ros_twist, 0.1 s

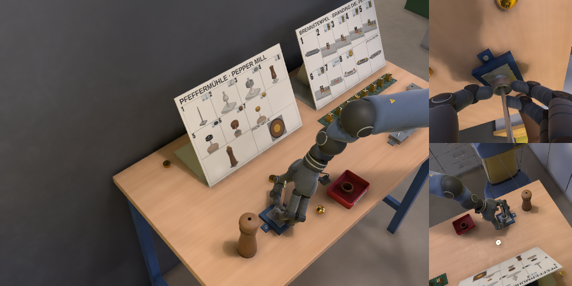R 647 -213 38, 13 49 -86, -86 49 15, 25, tips 0 -24 159, 15 28 161, -15 18 158. Base. Camera 237 337 1034, 53 -43 -73, -63 -77 -1

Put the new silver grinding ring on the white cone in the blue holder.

twist: {linear: {x: -0.001, y: -0.004, z: -0.040}, angular: {x: 0.00, y: 0.00, z: 0.00}}
gripper: {position: 0.010}
thumb: {thumb_x: 0.000, thumb_y: 0.000, thumb_z: 0.000}
index: {index_x: 0.000, index_y: 0.000, index_z: 0.000}
middle: {middle_x: 0.000, middle_y: 0.000, middle_z: 0.000}
cmd_vel: {linear: {x: 0.000, y: 0.000}, angular: {z: 0.00}}
